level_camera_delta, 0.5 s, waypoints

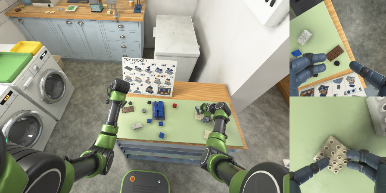R 423 911 432, 0 100 0, 52 0 -85, 32, tips 0 -25 129, 12 24 131, -12 24 131. L -179 747 456, 0 100 0, -82 0 57, 44, tips 0 31 129, 12 -30 130, -12 -30 131. Base. Camera 932, 0 83 56, 100 0 0

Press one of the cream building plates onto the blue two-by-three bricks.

R500492498500500500485t500504499i500497499m500497499 L500500500500500500501t500500500i500500500m500500500
